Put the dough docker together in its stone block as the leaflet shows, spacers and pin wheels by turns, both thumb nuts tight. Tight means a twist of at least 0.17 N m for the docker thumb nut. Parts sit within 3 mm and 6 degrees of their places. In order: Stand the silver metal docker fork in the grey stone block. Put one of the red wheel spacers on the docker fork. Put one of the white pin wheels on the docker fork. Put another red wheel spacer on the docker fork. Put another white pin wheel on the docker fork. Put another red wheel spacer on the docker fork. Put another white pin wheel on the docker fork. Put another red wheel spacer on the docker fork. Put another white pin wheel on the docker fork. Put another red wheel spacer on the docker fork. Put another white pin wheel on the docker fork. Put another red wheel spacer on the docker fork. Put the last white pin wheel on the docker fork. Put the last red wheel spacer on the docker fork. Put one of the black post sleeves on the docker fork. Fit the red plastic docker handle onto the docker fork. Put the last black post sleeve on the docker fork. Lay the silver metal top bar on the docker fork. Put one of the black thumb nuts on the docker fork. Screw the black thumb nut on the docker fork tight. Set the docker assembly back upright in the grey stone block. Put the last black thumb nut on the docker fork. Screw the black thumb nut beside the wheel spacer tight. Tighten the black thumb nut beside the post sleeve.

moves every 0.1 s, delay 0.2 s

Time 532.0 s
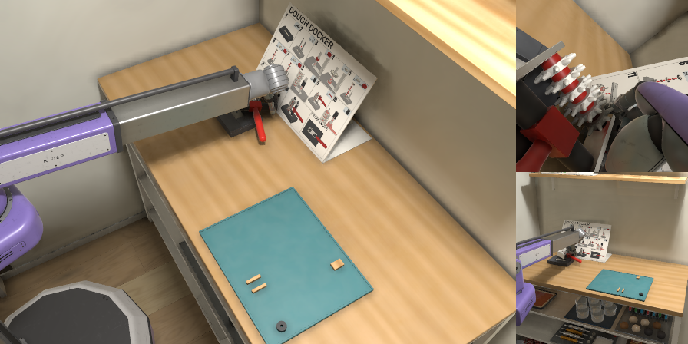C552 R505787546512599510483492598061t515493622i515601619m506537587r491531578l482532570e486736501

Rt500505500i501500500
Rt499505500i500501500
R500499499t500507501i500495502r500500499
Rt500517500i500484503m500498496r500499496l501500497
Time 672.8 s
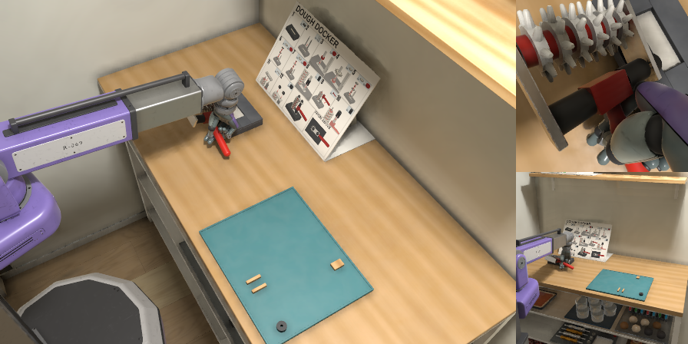C552 R459791504453575454535564569000t517563614i525546618m504533615r492528561l483531556e455734492

R504489502503503490500t497482508m502515508r499501505l501501505
R505492502503502490500r500501504l501501504
R506493502504502490500t503529482i493481492m498487492r500500502
R506493502504502490500t504534480l501500501
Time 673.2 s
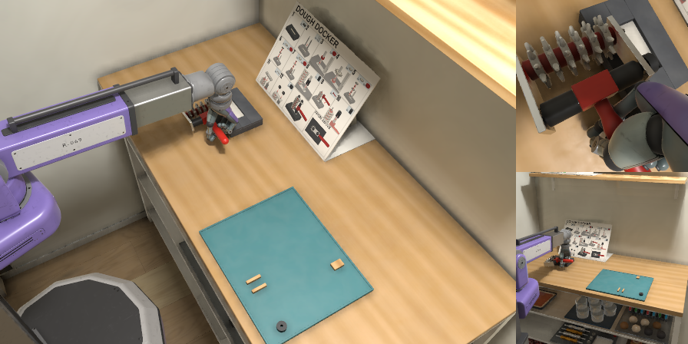C552 R461788505462583459546556569000t518545622i526557622m506545621r492529564l483531558e450729491

R506492502503502489500t503530482i494482492m498489493
R505492503503502489500m500497498r500500499l501500499
R506492503504503489500t501521487i494487494r500500502l501500502
R506492503504503490500t502518490r499501506l501500504
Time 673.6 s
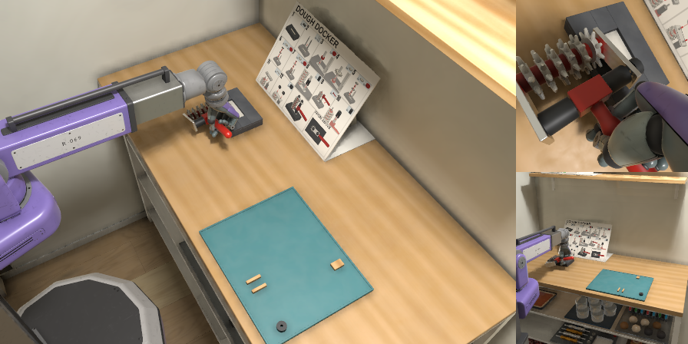C552 R464785507473589463555546570000t518556616i525549619m503532614r492529562l482531558e445726489

R505492503504502490500r499501506
R505493503504502490500t504515490m501503501
R506494503505502490500i499489495m499500500r500500502l501500500
R507494503505502490500m499500500r500500501l501500499
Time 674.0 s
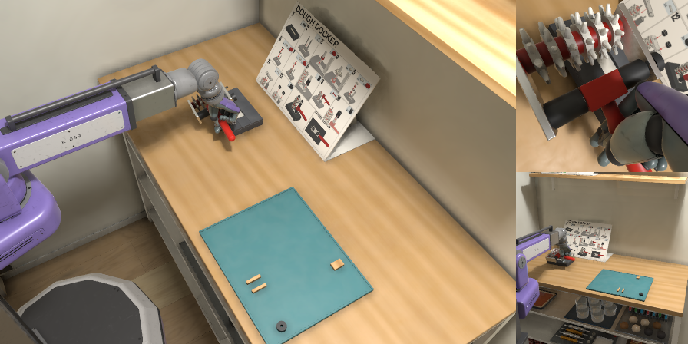C552 R467783509485594468563534570000t514561615i519547618m504533614r491529563l482531560e439725488

R508494504505502490500t505514491i499492496l501500498
R508495504505502490500t503513492
R508495504505502490500t502512493r500500501
R508495504504502490500t502512492i495490495r500501503l501501503
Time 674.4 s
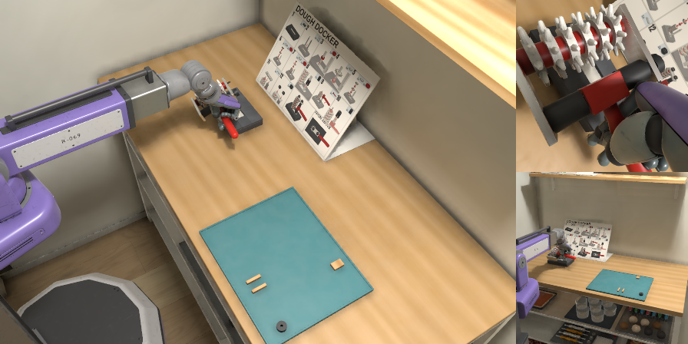C552 R470781511497597474569521569000t517562614i524547619m504533614r492528561l482530557e435725487

R508495505504502491500r500501506l501501505
R508495505505502491500t499484507i500505502m503517509r499502508l502501506
R509496504505502491500t503513492i495491496m501502501
R508496504505502491500t498484507i499504502m502517508r499501509l501500506
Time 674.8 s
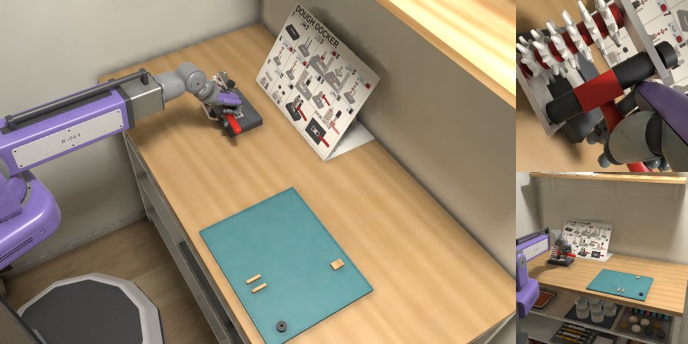C552 R474780513510597479573508568000t517562614i525547618m503532613r493528559l482531557e432726487

R505497502t503520488i495489495m499493496r500500504l501500503
Rr500499501l501500500
R500499499501500499500t504522486r500500499
Rt499484507i500505502m502515507r500500503l501500502
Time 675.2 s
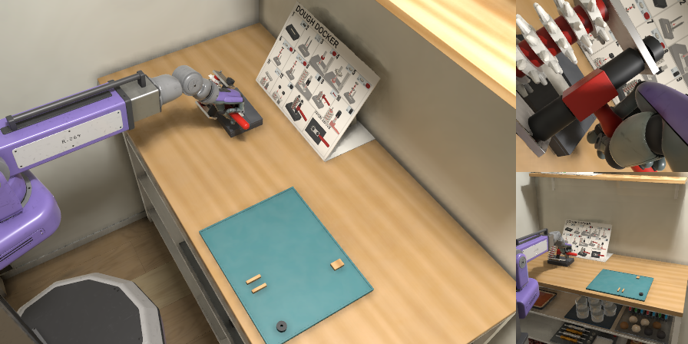C552 R477779515519597483575497567000t516557617i523548619m505539618r492530566l482531561e429728486

Rt503515490i496490495m500498498r499500505l501500503
Ri496489495r499500503l501500501
Rt504520487i496487494m499491494r500500499l501499499
Rt505515491m499497498
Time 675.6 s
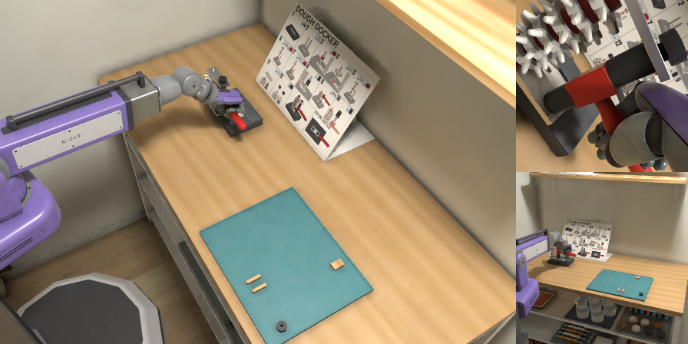C552 R477779515520597483575496567000t515558616i521548619m505538618r492530565l482532560e429728486

Rt500483508i501506502m502515508r500500502l501500502
R500498499501500501500t498480509m502518509r499500505l501501505
Rt498483508m502513507l501501504
Rt504523485i495487494m498489493
